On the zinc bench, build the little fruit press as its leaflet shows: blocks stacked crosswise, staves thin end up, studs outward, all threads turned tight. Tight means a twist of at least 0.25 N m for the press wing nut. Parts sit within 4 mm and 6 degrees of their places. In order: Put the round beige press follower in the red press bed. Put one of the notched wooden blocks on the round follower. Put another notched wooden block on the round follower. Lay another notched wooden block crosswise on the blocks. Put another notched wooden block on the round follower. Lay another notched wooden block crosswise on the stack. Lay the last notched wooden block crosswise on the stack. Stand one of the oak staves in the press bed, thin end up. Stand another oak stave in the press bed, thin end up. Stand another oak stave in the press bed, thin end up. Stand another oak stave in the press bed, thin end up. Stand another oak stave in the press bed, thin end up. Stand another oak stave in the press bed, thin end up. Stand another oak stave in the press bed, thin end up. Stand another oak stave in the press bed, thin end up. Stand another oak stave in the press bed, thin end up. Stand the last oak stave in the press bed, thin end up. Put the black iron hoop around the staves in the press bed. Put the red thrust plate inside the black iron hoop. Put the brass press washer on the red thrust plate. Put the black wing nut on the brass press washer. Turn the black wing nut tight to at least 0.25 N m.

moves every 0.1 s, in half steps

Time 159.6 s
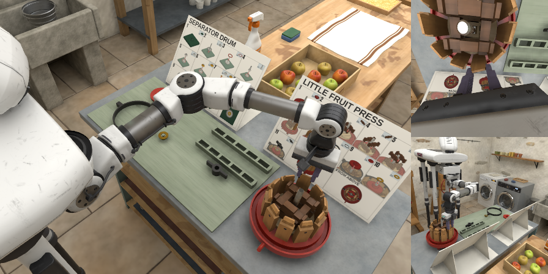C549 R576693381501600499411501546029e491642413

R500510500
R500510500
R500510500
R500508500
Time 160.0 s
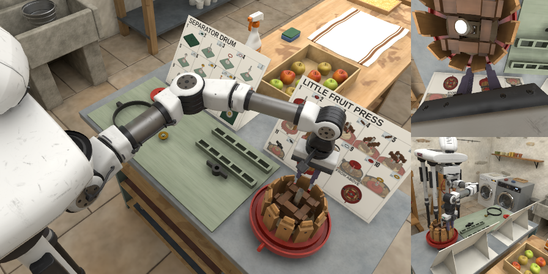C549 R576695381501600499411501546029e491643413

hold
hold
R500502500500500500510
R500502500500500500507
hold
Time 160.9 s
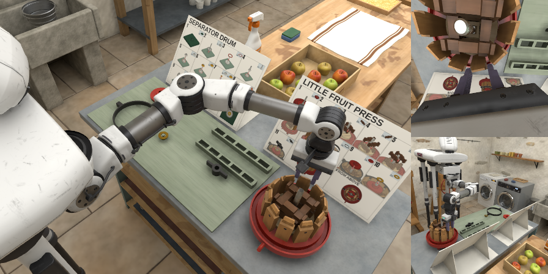C549 R576694381501600499411501546036e491642413

R480452510500498500500
R457456525500494500500
R424478546500486500500
R398502562500476500500
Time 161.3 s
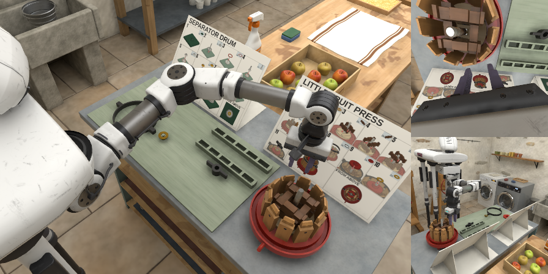C549 R568686386501600500409501542036e483638419

R387516571500468500500
R384520571500464500500
R382522570499462502500
R382520570499460502500
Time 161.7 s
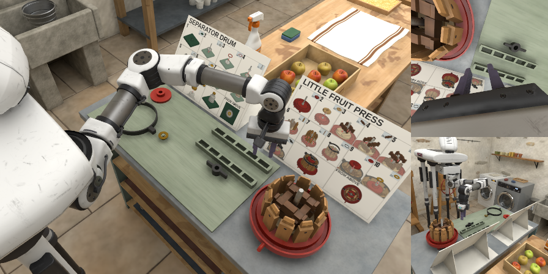C549 R543690401502600500402502518036e458638434

R383520568499460502500
R383520568499460502500e372514526
R384522571499460502500
R384522571500462503500
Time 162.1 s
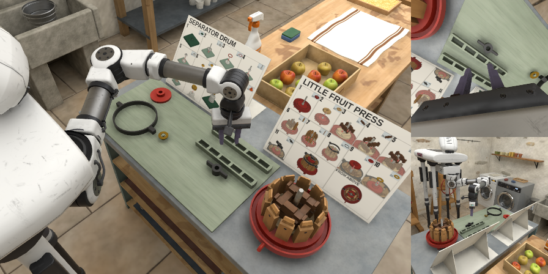C549 R519694416501600500401501489036e431641440

R383520568500462503500
R383520568499462502500
R385522570499462502500
R385522570500462500500
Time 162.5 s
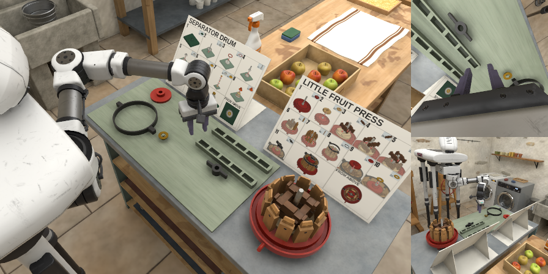C549 R494699431501600500407500462036e403643437

R386524568502462501500
R386528568500462503500
R389534567499462502500
R393540565500464500500
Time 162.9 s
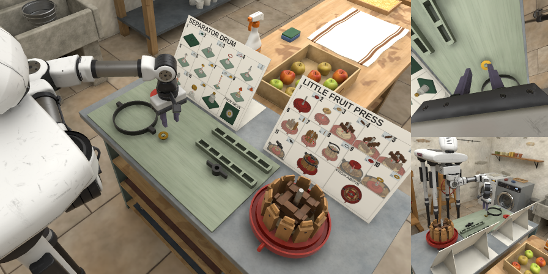C549 R470705446500600500422500438036e381646428

R403552558500472500500
R421562547500482500500
R453560527500490503500
R482548511e489528495
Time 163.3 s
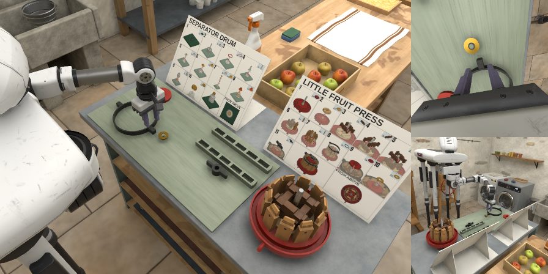C549 R454717456500600500432500427036e370652421

R499526502502500501500
hold
hold
R500500500
